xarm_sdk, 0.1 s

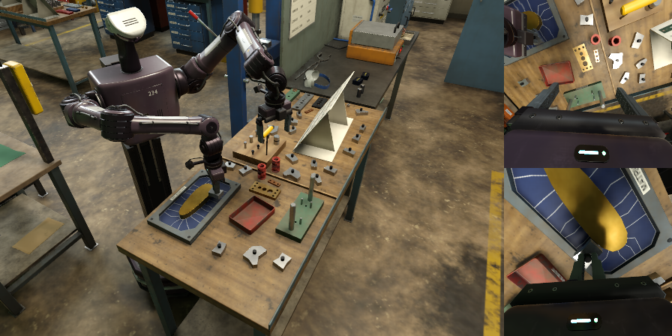R 427 114 927, 0 0 -100, -98 21 0, 12. L 515 325 1150, 0 0 -100, 0 100 0, 110. Base. Camera 1315 -316 1826, -64 43 -63, 57 82 -2
right.set_servo_cartesian([426.7, 113.5, 927.0, -179.8, -0.1, -102.1])
right.set_gripper_position(96)
left.set_servo_cartesian([515.1, 324.6, 1149.8, -179.9, -0.1, 180.0])
left.set_gripper_position(850)
base.move(0.0, 0.0, 0.0)

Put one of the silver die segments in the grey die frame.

right.set_servo_cartesian([426.5, 114.5, 924.2, -179.7, -0.1, -102.1])
right.set_gripper_position(0)
left.set_servo_cartesian([515.1, 324.7, 1149.7, -179.9, -0.2, 180.0])
base.move(0.0, 0.1, 0.0)
